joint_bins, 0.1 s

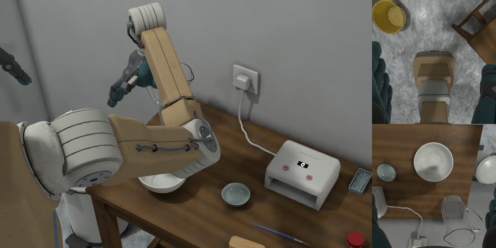R joints 27 38 90 -140 115 144, 519 -419 308, 0 0 -100, 71 71 0, 156, tips 0 -112 171, 43 108 174, 14 108 174, -14 108 174, -43 108 174. L joints 63 -9 59 4 -117 115, 621 -9 394, 0 0 -100, 0 -100 0, 156, tips 0 97 180, 43 -93 183, 14 -93 183, -14 -93 183, -43 -93 183. Torso joints 653. Camera -649 -286 1388, 70 -13 -70, -22 -98 -4

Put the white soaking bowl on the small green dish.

128 127 128 127 127 128 255 128 128 128 128 128 128 128 128 128 128 128 128 128 128 128 127 128 129 127 128 128 255 128 128 128 128 128 128 128 128 128 128 128 128 128 128 128 121
